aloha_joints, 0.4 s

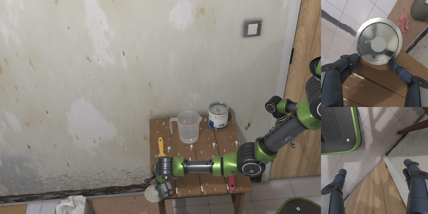R joints 0 0 74 0 -114 0, 363 -221 629, 0 0 -100, 100 0 0, 126, tips 0 -75 146, 12 74 147, -12 74 147. L joints 33 27 55 35 -59 119, 599 495 737, -1 -1 -100, 96 -28 0, 69, tips 0 44 145, 12 -43 147, -12 -42 147. Torso joints 618. Camera -145 1138 2058, 56 -52 -64, -73 -68 -9
[0.580, 0.472, 0.968, 0.605, -1.035, 2.076, 0.55, 0.000, 0.044, 0.145, 0.012, -0.043, 0.147, -0.012, -0.042, 0.147, 0.000, -0.007, 1.294, 0.000, -1.985, 0.000, 1.00, 0.000, -0.075, 0.146, 0.012, 0.074, 0.147, -0.012, 0.074, 0.147, 0.618]

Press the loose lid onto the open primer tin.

[0.583, 0.477, 0.954, 0.612, -1.027, 2.063, 0.55, 0.000, 0.044, 0.146, 0.012, -0.043, 0.147, -0.012, -0.043, 0.147, -0.001, -0.007, 1.294, 0.000, -1.986, 0.001, 1.00, 0.000, -0.075, 0.146, 0.012, 0.074, 0.147, -0.012, 0.074, 0.147, 0.618]
